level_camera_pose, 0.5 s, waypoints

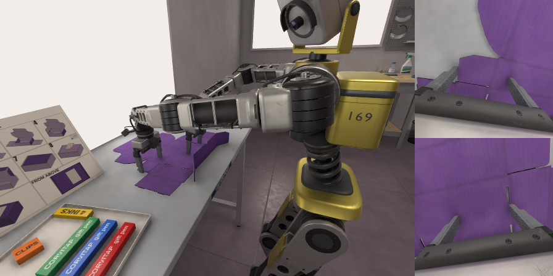R -76 422 877, -14 99 6, 39 0 92, 109. L -248 423 740, 2 100 4, 40 -5 91, 110. Base. Camera 438, -1 40 92, 100 3 0
R481606469486599506539500592109 L438606435502600504540495591110 B500500500

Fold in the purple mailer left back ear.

R482610469487599505537500593110 L439597436502594533541469586108
